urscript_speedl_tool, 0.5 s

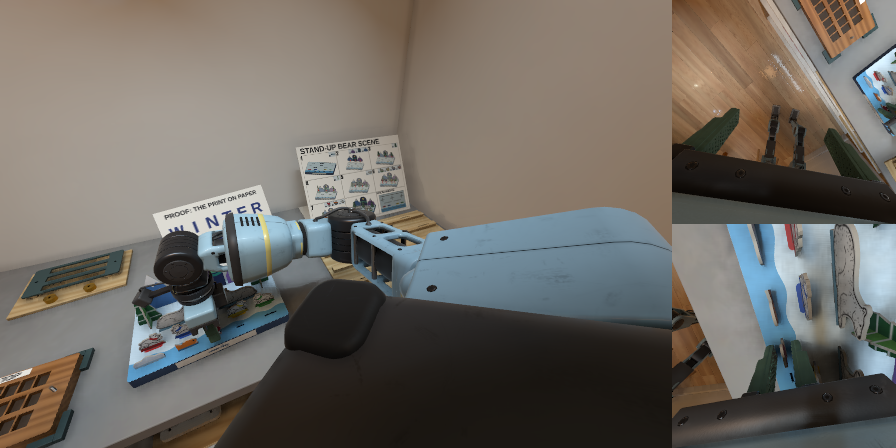R -263 496 326, -1 100 0, -48 0 88, 20. L -429 211 -13, 0 100 0, 45 0 89, 110. Base. Head -63 34. Camera 542, 0 56 83, 100 0 0

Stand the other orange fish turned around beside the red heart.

speedl(in_tool([-0.008, 0.000, -0.093, 0.01, 0.01, 0.05]), a=5) # right
rq_move(209) # right
speedl(in_tool([0.000, 0.000, 0.000, 0.00, 0.00, 0.00]), a=5) # left
rq_move(0) # left
set_base([0.000, 0.000, 0.000])
set_head([0.00, 0.00])
